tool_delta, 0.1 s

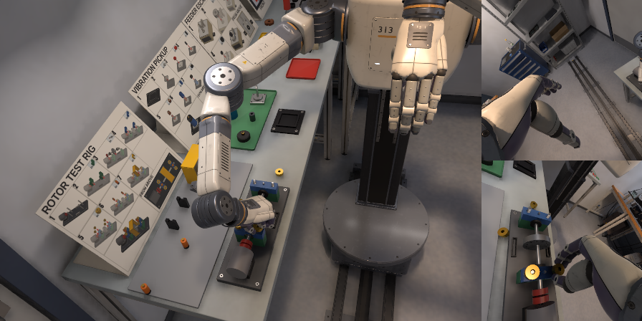R -93 849 557, 0 100 0, 77 0 64, 17, tips 16 30 125, 24 61 126, 7 61 125, -11 43 56, -22 42 51. L 200 462 524, 0 100 0, 30 0 95, 96, tips 15 12 123, 21 -106 124, 4 -106 125, -13 -107 122, -28 -104 102. Base. Camera 948, -12 73 68, 99 16 0

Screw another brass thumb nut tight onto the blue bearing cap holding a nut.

R500500500500500531485t502524492i497489496m499490496r500500500l500500500 L500500500 B500500500
